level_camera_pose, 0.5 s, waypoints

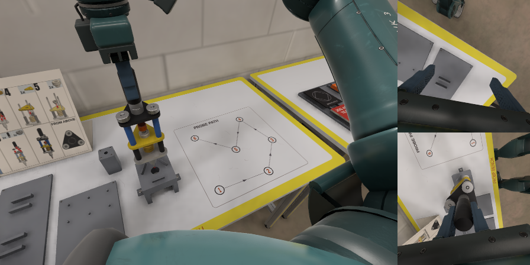R -128 188 300, 0 100 0, 38 0 -93, 28. L -433 388 -14, 0 100 0, -74 0 -68, 110. Base. Head -26 46. Camera 1355, 0 72 70, 100 0 0
R468547325500600500538500407028 L392597247500600500426500432110 B500500500 E500500

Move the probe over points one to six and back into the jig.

R468549324500600500536500407000
